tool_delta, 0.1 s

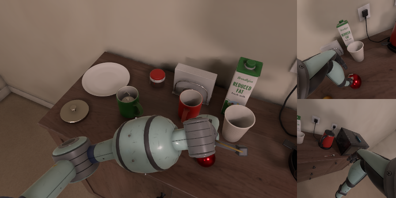R 197 301 -106, 0 100 0, 95 0 33, 96, tips 15 -12 123, 21 106 124, 4 106 125, -13 107 122. L 160 581 319, 16 99 -4, -24 0 -97, 19, tips 15 -23 124, 15 -71 125, 6 -43 74, -10 -40 66. Camera 1561, -2 77 64, 100 2 0

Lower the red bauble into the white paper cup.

R500500500 L497499514500500500494t500495500i500503500m500500500r500500500
